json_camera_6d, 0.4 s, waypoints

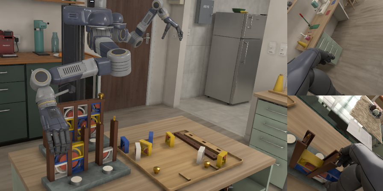R -286 174 974, -8 95 32, 64 29 -71, 44, tips 15 18 125, 21 76 126, 3 76 125, -12 82 121, -27 86 109. L 188 -383 1903, -8 96 28, -99 -10 6, 96, tips 15 12 123, 21 -106 124, 4 -106 125, -13 -107 122, -28 -104 102. Base. Camera 604, 7 -96 -28
{"right": {"position": [-0.286, 0.174, 0.974], "rotation": [0.766, -0.149, 0.626, 0.639, 0.291, -0.712], "gripper": 0.044, "thumb": [0.015, 0.018, 0.125], "index": [0.021, 0.076, 0.126], "middle": [0.003, 0.076, 0.125], "ring": [-0.012, 0.082, 0.121], "little": [-0.027, 0.086, 0.109]}, "left": {"position": [0.188, -0.383, 1.903], "rotation": [-0.087, 0.274, -0.958, -0.993, -0.098, 0.063], "gripper": 0.096, "thumb": [0.015, 0.012, 0.123], "index": [0.021, -0.106, 0.124], "middle": [0.004, -0.106, 0.125], "ring": [-0.013, -0.107, 0.122], "little": [-0.028, -0.104, 0.102]}, "base": [0.000, 0.000, 0.000]}

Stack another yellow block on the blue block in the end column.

{"right": {"position": [-0.285, 0.161, 0.971], "rotation": [0.766, -0.146, 0.626, 0.638, 0.289, -0.713], "gripper": 0.043, "thumb": [0.015, 0.017, 0.125], "index": [0.022, 0.076, 0.126], "middle": [0.003, 0.077, 0.125], "ring": [-0.013, 0.077, 0.121], "little": [-0.028, 0.080, 0.109]}, "left": {"position": [0.188, -0.383, 1.903], "rotation": [-0.088, 0.277, -0.957, -0.993, -0.096, 0.064], "gripper": 0.096, "thumb": [0.015, 0.012, 0.123], "index": [0.021, -0.106, 0.124], "middle": [0.004, -0.106, 0.125], "ring": [-0.013, -0.107, 0.122], "little": [-0.028, -0.104, 0.102]}, "base": [0.000, 0.000, 0.001]}
